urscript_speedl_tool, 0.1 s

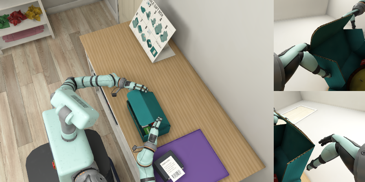R 120 1165 528, 39 49 78, 17 -87 46, 77, tips 12 -6 104, 18 83 106, 4 83 105. L 42 1198 750, 82 50 -26, -44 86 26, 74, tips 12 3 105, 17 -84 105, 3 -83 105. Base. Camera 2202, 1 84 54, 100 -1 0

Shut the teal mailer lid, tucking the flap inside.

speedl(in_tool([0.017, 0.039, -0.069, 0.43, -0.12, 0.11]), a=5) # right
rq_move(38) # right
set_thumb([0.000, 0.000, 0.000]) # right
set_index([0.000, 0.000, 0.000]) # right
set_middle([0.000, 0.000, 0.000]) # right
speedl(in_tool([-0.002, -0.003, 0.003, 0.05, -0.07, -0.05]), a=5) # left
rq_move(24) # left
set_thumb([0.000, 0.000, 0.000]) # left
set_index([0.000, 0.000, 0.000]) # left
set_middle([0.000, 0.000, 0.000]) # left
set_base([0.000, 0.000, 0.00])
